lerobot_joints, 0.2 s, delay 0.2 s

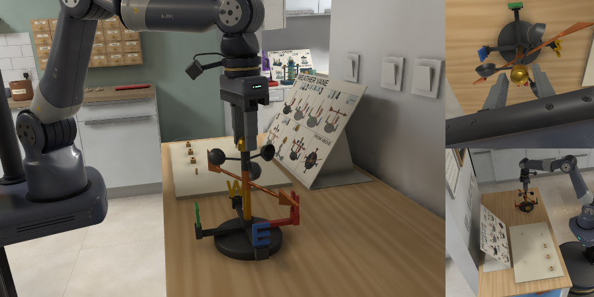R joints 50 41 55 0 84 132, 415 -417 214, 1 0 -100, 3 100 0, 40. Torso joints 508. Base. Camera 133 -980 399, 37 88 -30, 91 -40 -5
{"j1.pos": 49.7, "j2.pos": 40.5, "j3.pos": 54.9, "j4.pos": 0.2, "j5.pos": 84.1, "j6.pos": 132.1, "grip.pos": 36, "t1.pos": 507.9, "forward.pos": 0.0, "left.pos": 0.0, "turn_left.pos": 0.0}

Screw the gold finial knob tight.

{"j1.pos": 49.8, "j2.pos": 39.2, "j3.pos": 53.3, "j4.pos": 0.4, "j5.pos": 86.8, "j6.pos": 132.2, "grip.pos": 44, "t1.pos": 507.9, "forward.pos": 0.0, "left.pos": -0.1, "turn_left.pos": 0.0}
